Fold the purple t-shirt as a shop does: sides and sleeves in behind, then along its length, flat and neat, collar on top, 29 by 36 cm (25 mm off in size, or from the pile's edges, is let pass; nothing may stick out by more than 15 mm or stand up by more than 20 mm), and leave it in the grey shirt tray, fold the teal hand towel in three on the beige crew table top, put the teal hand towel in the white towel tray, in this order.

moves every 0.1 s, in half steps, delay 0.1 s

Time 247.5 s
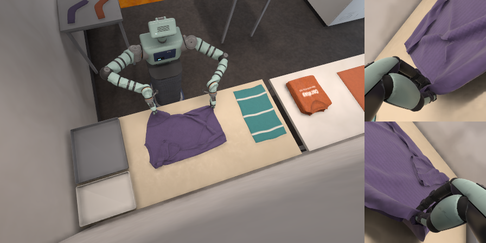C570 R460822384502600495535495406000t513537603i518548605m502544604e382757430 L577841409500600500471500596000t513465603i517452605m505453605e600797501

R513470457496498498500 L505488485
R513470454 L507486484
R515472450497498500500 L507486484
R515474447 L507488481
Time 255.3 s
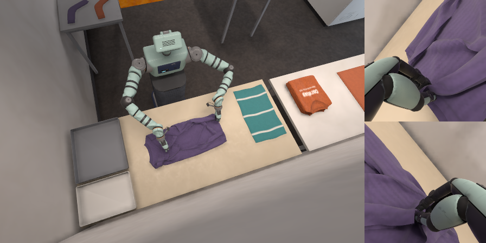C570 R482844317505599487538486408000t513537603i519547606m503544604e415777387 L587849383500600500470500595000t513465603i517452605m505453605e609800475

R499508493508500503500 L502500496507500502500
R501512489511500504500 L505502493510500502500
R501512489510500505500e536508496 L506504492511500504500
R501508492510502505500 L505502493511500504500
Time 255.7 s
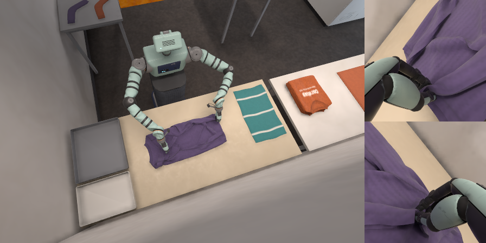C570 R483847314502600495538495408000t513537603i519547606m503544604e421779386 L588850381497600508470491595000t514465603i517452605m505453605e608800471

R502502496511502504500 L505500496513500502500
R500500500508500503500t504527484i497478489m501492496 L502498499510500502500t503472484i499521489m499509495
Rt502514493i498488494m501497498 Lt501485493i499513494m499504497
Rt500498500i499499499m500504501 Lt500501500i500502499m499499500
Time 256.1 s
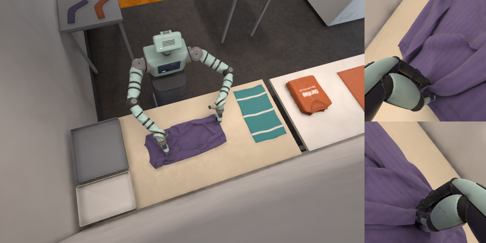C570 R483848313500600500537500407000t513536603i519547606m504544604e424780386 L588851381496599514471486595000t513465603i517452605m504453604e607800468

Rt499492501i499503499m500506501 Lt500506501i501498500m500497501
Rt499491502i500502500m500506502 Lt500507501m500497501
Rt499492501i500502500 Lt499507501i501498500
Rt500493500i500505500m500505500 Lt500507501i500495500m500495500
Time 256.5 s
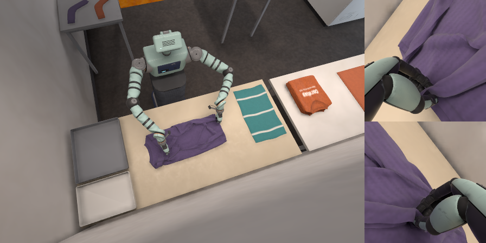C570 R483848313500600500537500407009t512528605i518550605m504550606e424780386 L588851381496599514471486595008t513471604i518450605m503450605e607800468

Rt500496500
hold
Lt500501500
Rt500495500i500505500m500505500 Lt500504500i500496500m500495500
Li500495500
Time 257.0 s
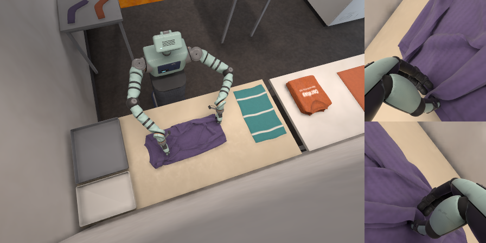C570 R483848313500600500537500407018t512524604i518554605m504554605e424780386 L588851381496599514471486595017t513476605i518446605m503446605e607800468

hold
hold
hold
hold
Rt501496500i500505500m500505500 Lt500505500i500496500m500496500
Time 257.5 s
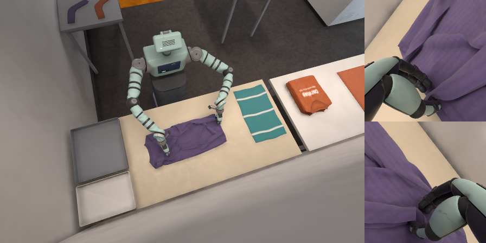C570 R483848313500600500537500407026t512520604i518559605m504559605e424780386 L588851381496599514471486595026t513480605i518441605m503441605e607800468

Lm500495500
Lm500496500
Rt500498500m500501500
hold
hold
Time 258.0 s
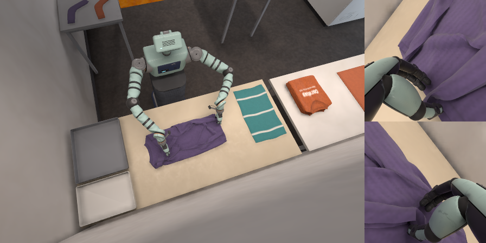C570 R483848313500600500537500407035t513515604i518564605m504564605e424780386 L588851381496599514471486595035t513484605i518437605m503437605e607800468

Rt500495500i500504500m500504500 Lt500505500i500495500m500496500
hold
hold
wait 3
Rt500496500i500505500m500505500 Lt500505500i500496500m500495500
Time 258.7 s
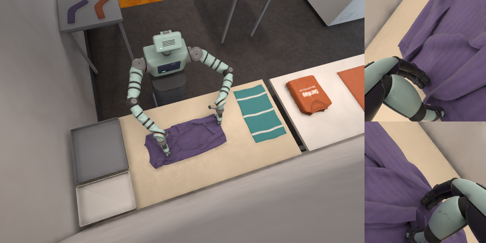C570 R483848313500600500537500407044t513511604i518567605m504567605e424780386 L588851381496599514471486595043t512489605i518432605m503433605e607800468

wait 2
Rt500498500
Li500499500
hold
R498492501 L498492501
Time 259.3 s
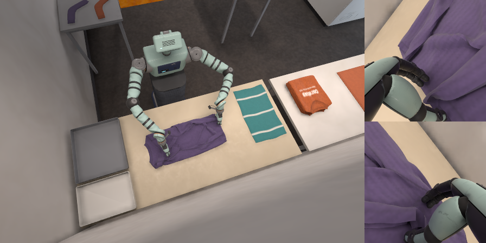C570 R483848313500600500537500407052t513507604i518572605m504572605e424780386 L588851381496599514471486595053t512494605i518428605m503428605e607800468

R500482503 L500484503
R498470504 L503472503
R498458504 L503462503
R497464503 L503468503
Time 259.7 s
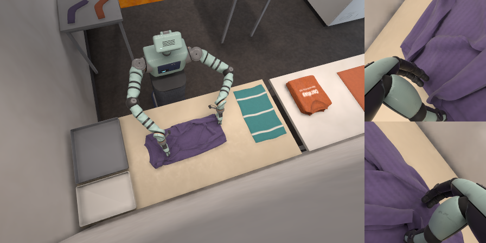C570 R483842313500600500537500407053t513507604i518572605m504572605e423777386 L589845381496599513471486595053t512494605i518428605m503428605e608797469

R498482504 L501484504
L500494503
hold
hold
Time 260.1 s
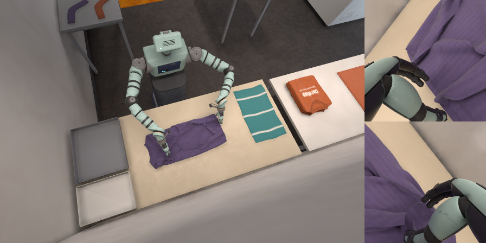C570 R483841314500600500537500407053t513507604i518572605m504572605e423776386 L589844381496599513471486595053t512494605i518428605m503428605e608796469

R490484525500494500500 L477482510497506500500
R479470547500490500500 L456466519494512500500
R476464555500490500500e449466512 L449458523493514498500
R477466556502488499500e454466513 L450460522494516500500
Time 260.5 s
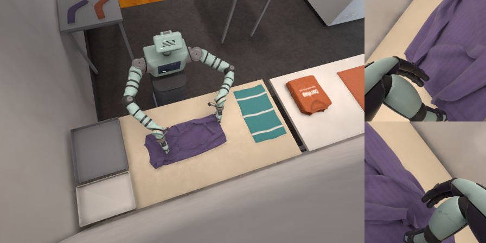C570 R480837320500600499542500409053t513507604i518572605m504572605e414770387 L584840383497599511476489596053t512494605i518428605m503428605e609794471

R479466555502488499500 L452462520494516500500
R477468554503488500500 L452462520494514500500
R477468554503488500500 L450462519496514501500
R477466554500490500500 L449462520496516501500
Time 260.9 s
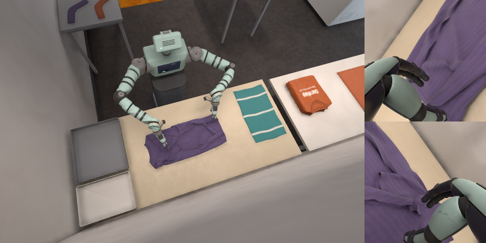C570 R476830331500600500550499413053t513507604i518572605m504572605e402764392 L573831387499600506488494599053t512494605i518428605m503428605e610791471

R479466555500490500500 L450462522494516500500
R479466555503488500500 L453462522494514500500
R479466555503488500500 L453462522494514500500
R480468551503490500500 L454464521494514500500
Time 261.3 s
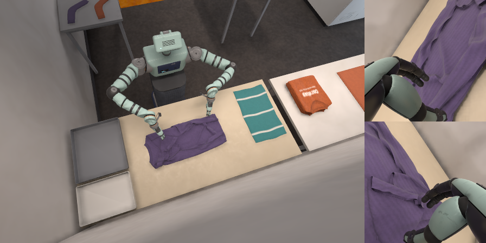C570 R471823343500600499557499418053t513507604i518572605m504572605e393759397 L562824392500600502499498600053t512494605i518428605m503428605e610788470

R488480532503492500500 L471478512497510500500
R496492511
R500498503500500500500
R501498502 L501498502
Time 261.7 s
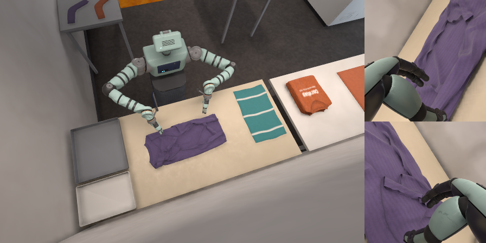C570 R469820348500600500561500420053t513507604i518572605m504572605e390758399 L557820393501600500505500600053t512494605i518428605m503428605e610787469

hold
hold
hold
R500496503
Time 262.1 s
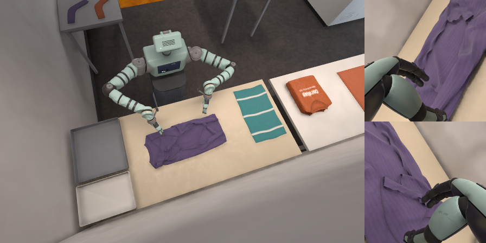C570 R469820348500600500560500420053t513507604i518572605m504572605e390758399 L557820393500600500505500600053t512494605i518428605m503428605e610787470

R500496503
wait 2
R482494500500506500500 L499504493500514500500t500502500i500498500m500498500
R463494497500512500500 L498512483500530500500t500503500i500496500m500496500
R459494495500514500500 L497518481498536501500t500503500
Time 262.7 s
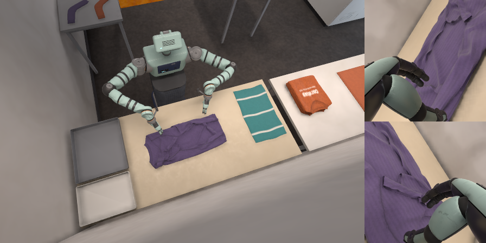C570 R465819348500600500557500418053t513507604i518572605m504572605e387758401 L557822391500600500516500599056t512495605i518426605m503426605e609789469

R461492494500512500500t500499500 L496520483498536501500t500503500i500497500m500497500
R461492494500512500500 L498520483500534500500t500503500i500497500m500497500
R459492495500514500500m500501500 L500520484500534500500t500504500i500497500m500497500
R459492495500514500500e488492513 L500522487500536500500i500497500m500497500
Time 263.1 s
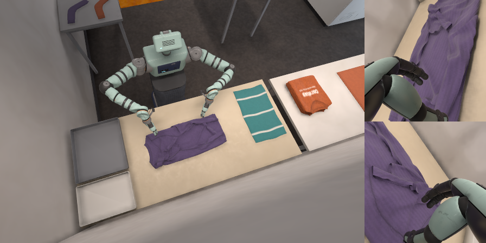C570 R457819346501600500549500413053t513506604i518572605m504572605e382757405 L556826387500600500539500592062t512498605i518423605m503423605e608794468

R461492494500514500500i500501500 L498524489500536500500t500504500i500497500m500497500
R461492494500514500500 L498524489497534500500i500497500m500497500
R459494495501514502500 L500524487497534500500t500503500i500497500m500497500
R461494497500512503500 L499524490500536500500t500503500i500497500m500497500
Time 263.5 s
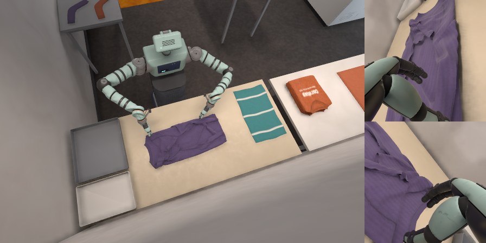C570 R447818344501600500538500408054t513506604i518573605m504573605e379756408 L556833384500600500565501576072t512503605i518418605m503419605e605799465

R461492494498512501500t500499500 L501526492500536500500t500503500i500497500m500496500
R461492494500514500500 L502526493500534500500t500502500
R462492496500514500500i500501500m500501500 L500528494499532498500
R461492497500514500500 L502532496499520498500
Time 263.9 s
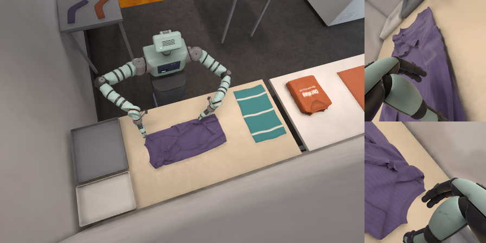C570 R439817342500600500530500405055t513505604i518573605m504573605e375756412 L556839382499600500581500558078t512506605i518415605m503415605e602804461

R459492495500514500500 L503536497
R461492494500514500500 L502540499
R462492496500514500500t500499500 L502540499
R462492496498512501500 L500532497
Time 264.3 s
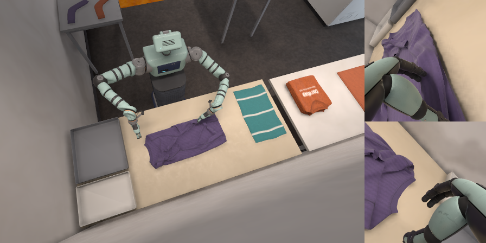C570 R429816341501600500518500402056t513505604i518574605m504574605e372756415 L557849381500600500585500553078t512506605i518415605m503415605e599809461

R464492494498512501500 L502522496
R477494498500508500500 L503510492
L507502486i499499500
L509498479
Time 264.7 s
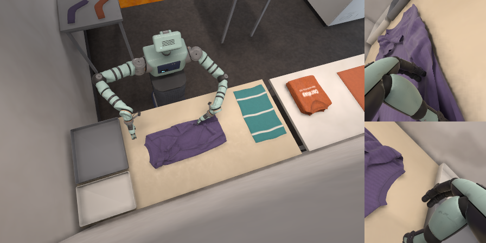C570 R424815340501600500512500401056t513505604i518574605m504574605e371757417 L557853378500600500585500553078t512506605i518415605m503415605e597810459

L509496474
L509496471i500501500
L511496470
L511496470
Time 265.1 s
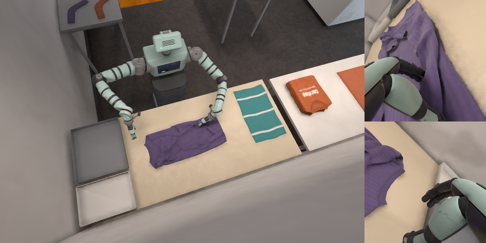C570 R424815340500600500513500401056t513505604i518574605m504574605e371757417 L560853371500600500585500553078t512506605i517415605m503415605e594810453

L509496471
L508496475
L503494479
L498486483500494500500
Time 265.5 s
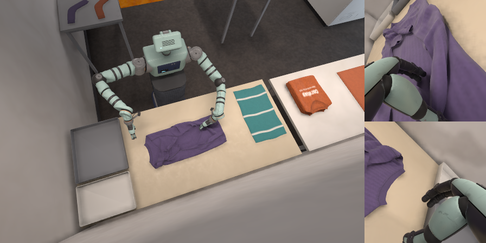C570 R424815340500600500513500401056t513505604i518574605m504574605e371757417 L561852366500600500585500553078t512506605i517415605m503415605e589808448

L493474485500486500500
L484458485499484498500
L479442484499486498500
L473432484500486500500
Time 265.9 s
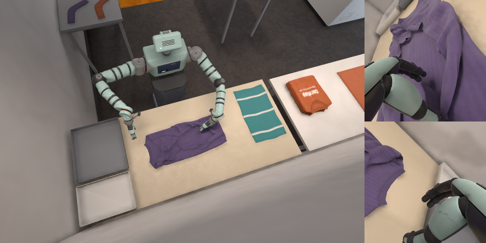C570 R424815340500600500513500401056t513505604i518574605m504574605e371757417 L558844361500600500579500562078t512506605i517415605m503415605e589804445

L470434486500486500500
L482458494498492501500
L496484501
hold
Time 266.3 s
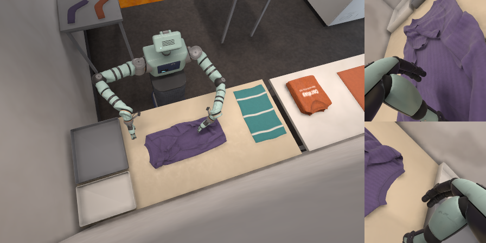C570 R424815340501600500513500401056t513505604i518574605m504574605e371757417 L554835359500600500574500567078t512506605i517415605m503415605e589800443

L503496503500500500500
hold
L500498503
L500498503
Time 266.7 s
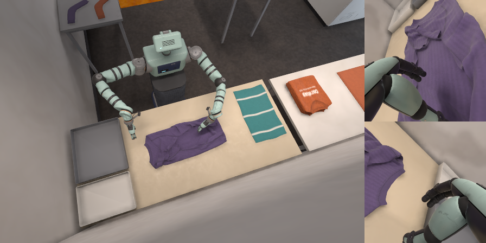C570 R424815340500600500513500401056t513505604i518574605m504574605e371757417 L554835359500600500574500567078t512506605i517415605m503415605e589800443

hold
L503498503
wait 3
R503496503 L501496504
R507496502 L505496506500498500500 B500500498
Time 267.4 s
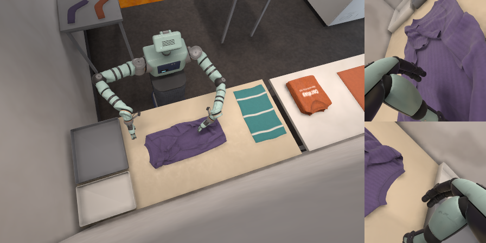C570 R424815340500600500512500401056t513505604i518574605m504574605e371757417 L554835359500600500574500567078t512506605i517415605m503415605e589800443

R513496500500498500500 L511498509 B501499496
R516496500 L516498513500498500500 B501499494
R520498499500496500500 L519498513500496500500 B501498492
R527496498 L523496517500496500500 B501498490
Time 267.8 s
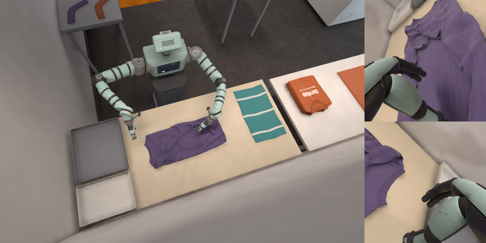C570 R425815339500600500513500401056t513505604i518574605m504574605e370757416 L555835359500600500574500567078t512506605i517415605m503415605e590800443

R530496498500496500500 L528496521500496500500 B502498488
R536496499500494500500 L531496524500494500500 B502497486
R539498496500494500500 L535498525500494500500 B502497484
R541498496500492500500e526496472 L538498526500494500500 B502497483
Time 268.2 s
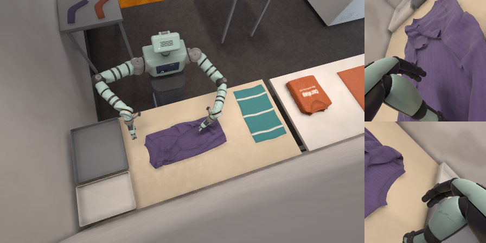C570 R424815339500600500512500401056t513505604i518574605m504574605e370757415 L555835359500600500574500567078t512506605i517415605m503415605e592800443

R547496497498492501500e529490472 L540498529500492500500 B502497482
R550496497498492501500e528498471 L543496532500492500500 B502496481
R553496497500492500500e529500470 L547498533500492500500 B502496479
R553498494499492498500 L547496533500492500500 B503496478
